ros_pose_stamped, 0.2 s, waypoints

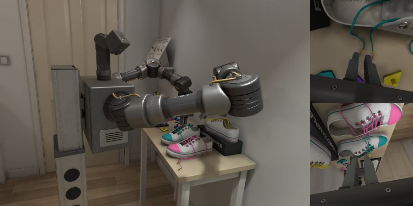R 486 -195 214, 1 59 -81, -100 2 1, 12. L 573 78 50, 0 0 -100, -97 24 0, 12. Base. Camera -154 -898 507, 45 86 -25, 89 -46 4
right_pose: {position: {x: 0.4864, y: -0.1950, z: 0.2141}, orientation: {x: -0.664, y: 0.681, z: 0.217, w: 0.219}}
right_gripper: {position: 0.0124}
left_pose: {position: {x: 0.5731, y: 0.0780, z: 0.0502}, orientation: {x: -0.616, y: 0.787, z: -0.001, w: 0.001}}
left_gripper: {position: 0.0124}
base: {forward: 0.0000, left: 0.0000, turn_left: 0.000}

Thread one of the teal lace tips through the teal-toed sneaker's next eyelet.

left_pose: {position: {x: 0.5785, y: 0.0953, z: 0.0280}, orientation: {x: -0.560, y: 0.829, z: 0.003, w: 0.001}}
base: {forward: -0.0001, left: 0.0000, turn_left: 0.000}
